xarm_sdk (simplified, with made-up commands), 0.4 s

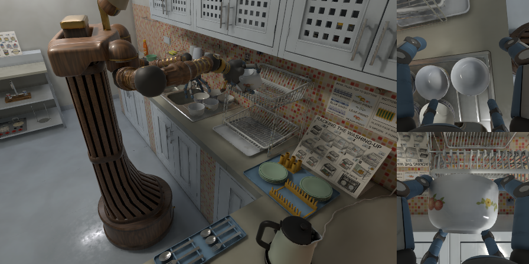R 726 -340 519, 87 23 -43, 11 76 64, 131, tips 0 -90 178, 86 4 179, 0 61 179, -60 5 179. L 614 237 198, 19 -36 -91, -65 -75 16, 188, tips 0 103 179, 104 0 179, 0 -104 179, -103 0 179. Base. Camera 78 -1462 980, 25 80 -54, 95 -31 0
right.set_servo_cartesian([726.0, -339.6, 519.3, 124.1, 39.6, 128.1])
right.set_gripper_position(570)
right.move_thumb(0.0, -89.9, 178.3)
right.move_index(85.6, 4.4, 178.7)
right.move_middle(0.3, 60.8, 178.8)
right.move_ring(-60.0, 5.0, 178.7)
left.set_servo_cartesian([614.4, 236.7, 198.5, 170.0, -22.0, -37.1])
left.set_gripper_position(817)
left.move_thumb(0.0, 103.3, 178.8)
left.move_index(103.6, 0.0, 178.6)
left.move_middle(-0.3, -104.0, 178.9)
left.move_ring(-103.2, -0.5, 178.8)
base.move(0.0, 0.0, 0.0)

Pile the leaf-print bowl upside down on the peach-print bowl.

right.set_servo_cartesian([726.3, -338.4, 519.5, 124.1, 39.4, 127.9])
right.set_gripper_position(504)
right.move_thumb(-1.0, -66.0, 179.3)
right.move_index(56.5, 9.4, 177.8)
right.move_middle(2.1, 25.6, 168.8)
right.move_ring(-27.3, 7.7, 167.7)
left.set_servo_cartesian([612.6, 243.5, 147.4, 176.9, -6.3, -32.7])
left.set_gripper_position(820)
left.move_thumb(0.0, 104.3, 178.8)
left.move_index(104.6, 0.0, 178.6)
left.move_middle(-0.3, -103.5, 179.0)
left.move_ring(-104.2, -0.5, 178.7)
base.move(-0.1, -0.2, 0.0)
